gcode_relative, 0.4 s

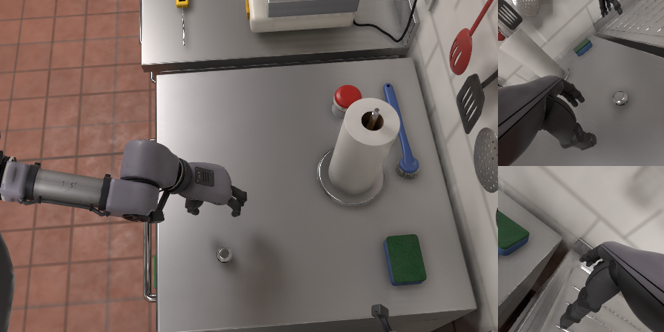R 621 45 984, 0 0 -100, 100 0 0, 96, tips 15 -12 123, 26 105 124, 5 106 125, -16 106 122, -40 102 103. L 271 359 984, 0 0 -100, -100 2 0, 64, tips 15 -8 125, 24 -87 126, 5 -87 125, -11 -40 66, -27 -38 59. Camera 315 -23 1983, 3 43 -90, 100 -8 -1

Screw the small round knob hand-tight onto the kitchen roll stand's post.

T2 G91 G1 X3.3 Y-27.8 Z0.4 A-0.1 B-0.5 C4.3 S44.7
T2 M100 (thumb) 0.5 -5.8 -0.4
T2 M100 (index) -0.2 3.2 0.0
T2 M100 (middle) 0.0 3.5 -0.5
T2 M100 (little) -0.2 -0.3 -1.1
